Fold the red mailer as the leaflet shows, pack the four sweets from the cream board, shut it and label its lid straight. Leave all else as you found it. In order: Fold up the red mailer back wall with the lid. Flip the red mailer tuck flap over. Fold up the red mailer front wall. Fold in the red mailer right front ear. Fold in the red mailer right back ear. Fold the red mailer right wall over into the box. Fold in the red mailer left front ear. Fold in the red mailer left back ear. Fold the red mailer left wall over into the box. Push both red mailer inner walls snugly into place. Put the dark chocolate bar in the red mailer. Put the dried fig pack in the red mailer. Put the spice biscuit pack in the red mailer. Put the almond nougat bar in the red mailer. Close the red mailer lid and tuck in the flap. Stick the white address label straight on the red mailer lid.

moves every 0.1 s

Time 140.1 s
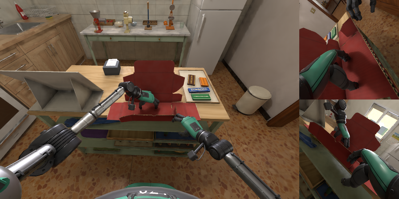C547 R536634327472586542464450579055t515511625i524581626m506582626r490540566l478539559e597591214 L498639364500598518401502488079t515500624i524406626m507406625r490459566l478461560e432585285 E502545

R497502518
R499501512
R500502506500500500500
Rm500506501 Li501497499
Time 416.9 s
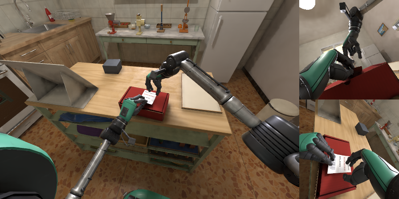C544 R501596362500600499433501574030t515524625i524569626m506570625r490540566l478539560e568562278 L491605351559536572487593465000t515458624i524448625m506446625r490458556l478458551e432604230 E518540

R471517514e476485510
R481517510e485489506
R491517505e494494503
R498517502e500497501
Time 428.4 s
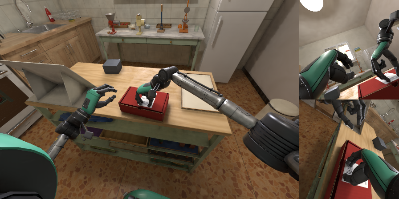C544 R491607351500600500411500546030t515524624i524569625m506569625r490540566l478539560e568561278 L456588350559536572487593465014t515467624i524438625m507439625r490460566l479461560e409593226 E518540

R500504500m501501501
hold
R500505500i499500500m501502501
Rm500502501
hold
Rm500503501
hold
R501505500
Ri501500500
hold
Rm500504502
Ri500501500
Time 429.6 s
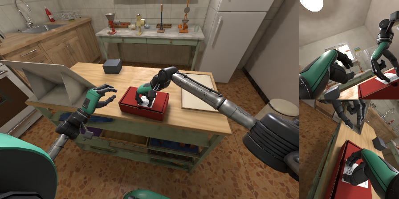C544 R491607351500600500411500546030t515524624i524569625m506569625r490540566l478539560e568561278 L456588350559536572487593465014t515467624i524438625m507439625r490460566l479461560e409593226 E518540

R500499501
R500493501
R501487500
R512479496i500499500m500499499
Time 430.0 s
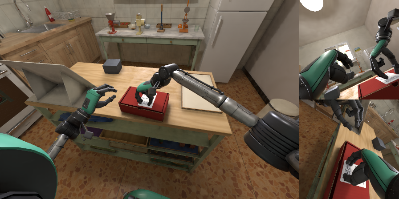C545 R492604351500600500411500546031t515525624i524570625m506572627r490540566l478539560e568560278 L456588349559536572487593465014t515467624i524438625m507439625r490460566l479461560e409593225 E518540

R524473492m500497499
R537472489
R544474487
R547475486
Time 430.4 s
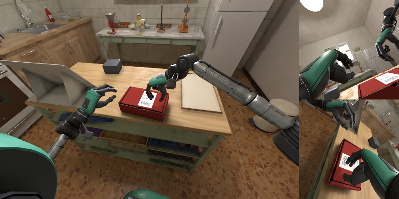C544 R508592346500600500411499547029t515525624i524569625m506569626r490540566l478539560e581558275 L456588349559536572487593465014t515467624i524438625m507439625r490460566l479461560e408593226 E518540

R547475486499500499500e537490484
R547475485e535488483
R545475486
R536480488
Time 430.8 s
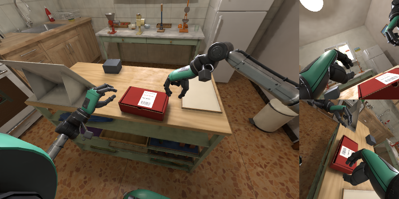C544 R527582340500600500412500547029t515525624i524569625m506569626r490540566l478539560e596554267 L456587349559536572487593465014t515467624i524438625m507439625r490460566l479461560e408593226 E518540

R526486492
R514493496
hold
hold
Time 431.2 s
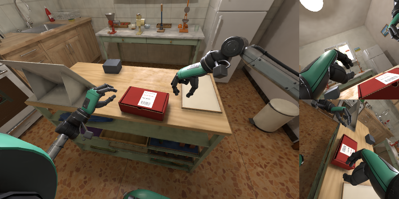C545 R532579339500600500411501547029t515525624i524569625m506569626r490540566l478539560e601553264 L456588349559536572487593465014t515467624i524438625m507439625r490460566l479461560e408593226 E518540

hold
hold
hold
hold
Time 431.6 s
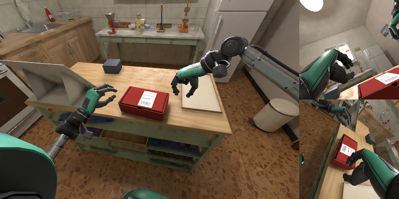C544 R532579339501600499411501547029t515525624i524569625m506569626r490540566l478539560e600553264 L456588349559536572487593465014t515467624i524438625m507439625r490460566l479461560e408593226 E518540

hold
hold
hold
hold
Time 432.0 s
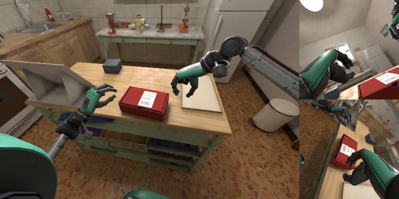C545 R532579339501600499411501547029t515525624i524569625m506569626r490540566l478539560e600553264 L456588349559536572487593465014t515467624i524438625m507439625r490460566l479461560e408593226 E518540

done
